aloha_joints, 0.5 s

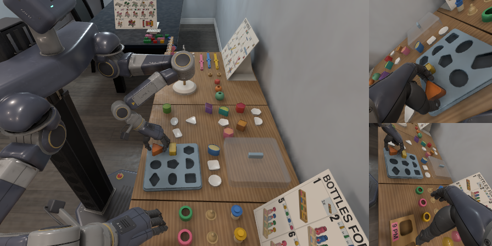R joints 85 80 -64 94 110 -93 -48, 400 -361 212, 0 0 -100, 50 86 0, 96, tips 15 -12 123, 21 106 124, 4 106 125, -13 107 122, -28 104 102. L joints 2 88 -120 129 47 -100 147, 298 49 40, 2 0 -100, -97 -22 -2, 49, tips 14 -15 124, 24 -78 125, 6 -79 125, -10 -41 61, -21 -39 56. Torso joints 486. Camera 564 -514 759, -17 71 -68, 97 22 -2
[0.033, 1.541, -2.093, 2.259, 0.817, -1.753, 2.571, 0.51, 0.014, -0.015, 0.124, 0.024, -0.078, 0.125, 0.006, -0.079, 0.125, -0.010, -0.041, 0.061, -0.021, -0.039, 0.056, 1.483, 1.394, -1.116, 1.637, 1.923, -1.617, -0.835, 1.00, 0.015, -0.012, 0.123, 0.021, 0.106, 0.124, 0.004, 0.106, 0.125, -0.013, 0.107, 0.122, -0.028, 0.104, 0.102, 0.486]

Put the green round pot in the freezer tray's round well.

[0.050, 1.578, -2.017, 2.289, 0.879, -1.783, 2.541, 0.51, 0.015, -0.015, 0.124, 0.024, -0.078, 0.125, 0.006, -0.079, 0.125, -0.010, -0.040, 0.065, -0.021, -0.039, 0.059, 1.483, 1.394, -1.116, 1.637, 1.923, -1.617, -0.836, 1.00, 0.015, -0.012, 0.123, 0.021, 0.106, 0.124, 0.004, 0.106, 0.125, -0.013, 0.107, 0.122, -0.028, 0.104, 0.102, 0.486]
